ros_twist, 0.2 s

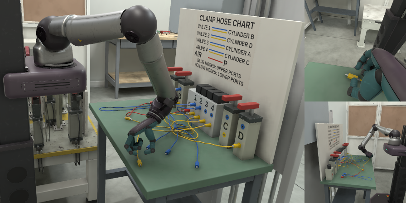R 269 -274 890, -15 -49 -86, -96 29 0, 11, tips 17 29 106, 17 66 108, 7 43 74, -10 40 66, -21 39 60. Base. Camera -162 -1027 1393, 49 81 -33, 86 -50 7

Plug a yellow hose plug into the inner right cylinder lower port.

twist: {linear: {x: -0.003, y: -0.001, z: -0.002}, angular: {x: 0.00, y: 0.00, z: 0.00}}
gripper: {position: 0.011}
thumb: {thumb_x: 0.000, thumb_y: 0.000, thumb_z: 0.000}
index: {index_x: 0.000, index_y: 0.000, index_z: 0.000}
middle: {middle_x: 0.000, middle_y: 0.000, middle_z: 0.000}
ring: {ring_x: 0.000, ring_y: 0.000, ring_z: 0.000}
little: {little_x: 0.000, little_y: 0.000, little_z: 0.000}
cmd_vel: {linear: {x: 0.000, y: 0.000}, angular: {z: 0.00}}
